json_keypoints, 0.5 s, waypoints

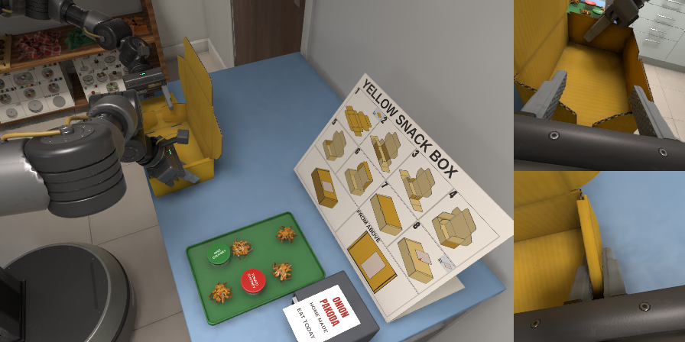R 601 -122 834, 54 2 -84, 4 -100 0, 9. L 565 106 880, 3 -96 -28, -100 -3 0, 74. Base. Camera 540 -703 1528, 24 59 -77, 93 -37 0
{"right": {"points": [535.9, -123.8, 935.1, 600.4, -106.8, 834.2, 601.5, -136.2, 834.2]}, "left": {"points": [561.6, 221.4, 912.9, 517.8, 104.7, 880.0, 612.1, 107.6, 879.7]}, "base": [0.0, 0.0, 0.000]}

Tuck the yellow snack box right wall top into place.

{"right": {"points": [535.1, -124.2, 934.8, 601.7, -107.0, 835.5, 602.9, -135.6, 835.5]}, "left": {"points": [564.7, 218.9, 905.8, 522.1, 101.7, 873.0, 616.3, 105.5, 872.7]}}
